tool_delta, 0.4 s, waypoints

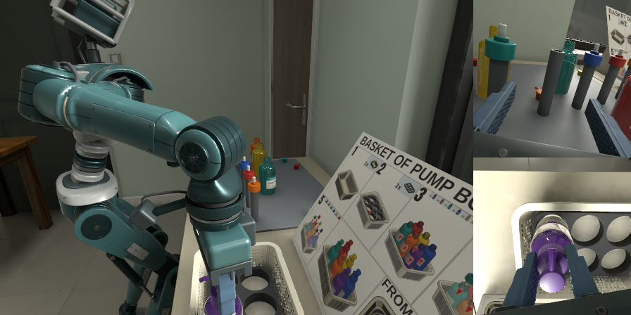R -32 297 280, 0 100 0, -32 0 95, 31. L -70 346 901, 91 0 -42, -42 0 -91, 80. Base. Camera 1241, -1 34 94, 100 4 0

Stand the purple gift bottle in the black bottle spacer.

R500500503500500500469 L500500500500500500500
